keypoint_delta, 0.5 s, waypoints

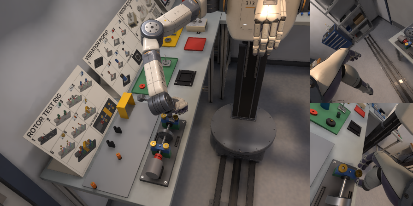R -46 848 701, 0 100 0, 49 0 87, 33, tips 14 23 124, 24 71 126, 6 71 125, -10 40 66, -21 39 59. L 236 462 641, 0 100 0, 31 0 95, 96, tips 15 12 123, 21 -106 124, 4 -106 125, -13 -107 122, -28 -104 102. Base. Camera 948, -12 73 68, 99 16 0

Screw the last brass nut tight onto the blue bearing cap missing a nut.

R500503499507500517493500485t501508501i500489500m500491500r500500500l501500499 L500500500 B500500500
